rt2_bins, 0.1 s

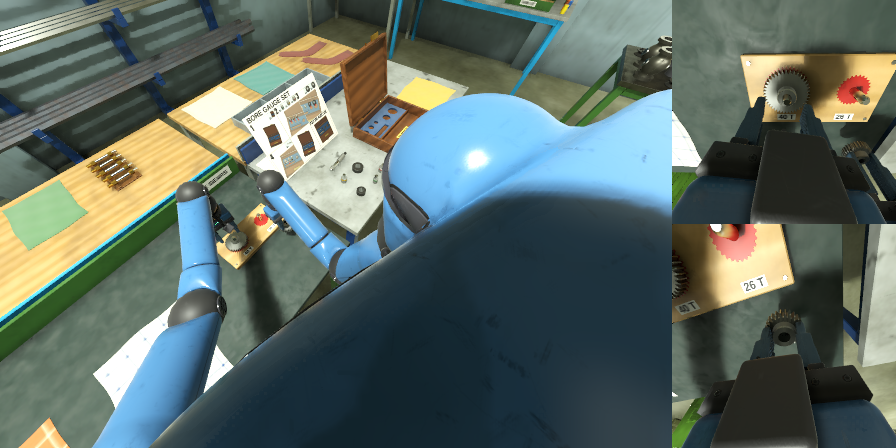R 497 -234 86, 1 0 -100, 0 -100 0, 33. L 608 -62 97, -1 0 -100, -8 -100 0, 52. Base. Camera 76 -50 804, 34 -37 -87, -74 -67 0

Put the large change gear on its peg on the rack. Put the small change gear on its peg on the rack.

0 128 128 128 128 128 128 255 129 132 130 127 127 118 115 128 128 128
